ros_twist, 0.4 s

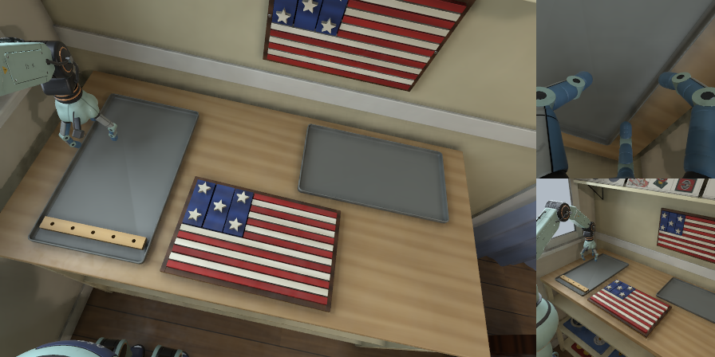R 605 161 909, 1 0 -100, 7 100 0, 90, tips 0 -53 146, 45 27 147, -46 27 147. Base. Camera 160 -308 1647, 47 -3 -88, 14 -99 10

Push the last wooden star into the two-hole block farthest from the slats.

twist: {linear: {x: -0.020, y: -0.006, z: 0.015}, angular: {x: 0.00, y: 0.00, z: 0.00}}
gripper: {position: 0.092}
thumb: {thumb_x: 0.000, thumb_y: -0.007, thumb_z: 0.000}
index: {index_x: 0.008, index_y: 0.002, index_z: 0.000}
middle: {middle_x: -0.006, middle_y: 0.004, middle_z: 0.000}
cmd_vel: {linear: {x: 0.000, y: 0.000}, angular: {z: 0.000}}
